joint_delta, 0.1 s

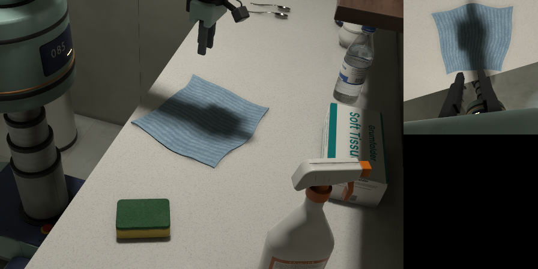R joints 6 36 -2 102 2 43 0, 575 -72 165, -1 0 -100, -16 -99 0, 24. Torso joints 281. Camera 783 -892 670, -18 73 -66, 95 29 7

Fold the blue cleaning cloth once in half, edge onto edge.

R441567494464512462582500
